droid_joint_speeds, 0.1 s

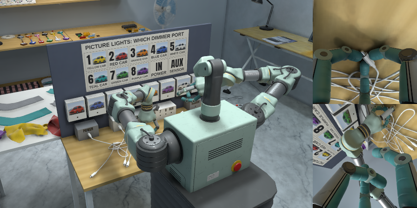R joints 124 75 -110 144 -123 45 93, 433 -179 260, 64 59 -49, -77 49 -41, 35, tips 0 28 103, 21 12 147, -21 12 147. L joints 90 -4 -107 57 -107 90 -95, 567 -59 -1, 0 0 -100, -62 -78 0, 13, tips 0 16 132, 11 -8 131, -12 -7 131. Torso joints 284. Base. Camera -667 623 924, 76 -45 -47, -51 -86 0

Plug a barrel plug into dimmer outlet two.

[0.00, 0.00, 0.00, 0.00, 0.00, 0.00, 0.00, 0.75, 0.000, 0.000, 0.000, 0.000, 0.000, 0.000, 0.000, 0.000, 0.000, 0.07, 0.01, 0.01, 0.04, 0.02, 0.05, -0.01, 1.00, 0.000, 0.000, 0.000, 0.000, 0.000, 0.000, 0.000, 0.000, 0.000, 0.000, 0.000, 0.000, 0.00]
